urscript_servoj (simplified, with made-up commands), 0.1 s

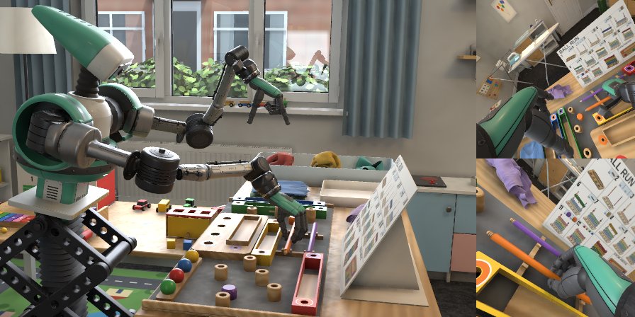R joints 85 10 -87 65 41 -67 67, 655 12 30, 0 0 -100, 100 -4 0, 8, tips 15 35 124, 22 57 125, 3 58 125, -12 57 122, -28 55 110. L joints 79 30 -26 100 42 -114 31, 567 190 339, 0 0 -100, -100 0 0, 71, tips 15 12 123, 16 -105 124, 6 -43 80, -10 -39 72, -21 -38 70. Torso joints 191. Base. Camera 731 -1541 549, -14 97 -19, 99 15 1
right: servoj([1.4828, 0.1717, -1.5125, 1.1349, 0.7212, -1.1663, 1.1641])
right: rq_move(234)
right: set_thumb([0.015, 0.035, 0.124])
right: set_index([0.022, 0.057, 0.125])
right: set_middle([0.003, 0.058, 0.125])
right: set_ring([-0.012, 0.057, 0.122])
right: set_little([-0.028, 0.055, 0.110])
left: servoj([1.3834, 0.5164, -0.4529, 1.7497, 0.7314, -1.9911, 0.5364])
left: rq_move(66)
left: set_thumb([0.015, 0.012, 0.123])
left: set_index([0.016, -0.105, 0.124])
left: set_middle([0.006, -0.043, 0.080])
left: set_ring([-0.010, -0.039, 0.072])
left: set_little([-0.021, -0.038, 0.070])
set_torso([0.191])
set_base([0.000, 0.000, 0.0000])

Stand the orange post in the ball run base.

right: servoj([1.4827, 0.1710, -1.5117, 1.1337, 0.7209, -1.1665, 1.1660])
right: rq_move(255)
right: set_thumb([0.018, 0.063, 0.112])
right: set_index([0.020, 0.042, 0.119])
right: set_middle([0.004, 0.052, 0.122])
right: set_ring([-0.012, 0.052, 0.120])
left: servoj([1.3834, 0.5162, -0.4532, 1.7488, 0.7315, -1.9906, 0.5359])
left: rq_move(65)
left: set_index([0.015, -0.106, 0.124])
left: set_middle([0.006, -0.043, 0.075])
left: set_ring([-0.010, -0.040, 0.068])
left: set_little([-0.021, -0.038, 0.061])
